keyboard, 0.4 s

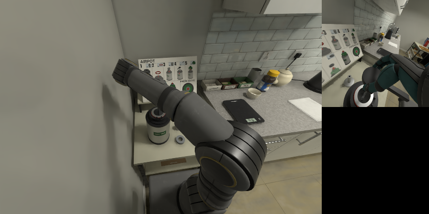R -12 320 423, -6 89 45, 98 -4 22, 51, tips 13 5 105, 18 67 105, 4 70 105. Base. Camera 1480, 0 71 71, 100 0 0

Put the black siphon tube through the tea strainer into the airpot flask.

> f40 x15
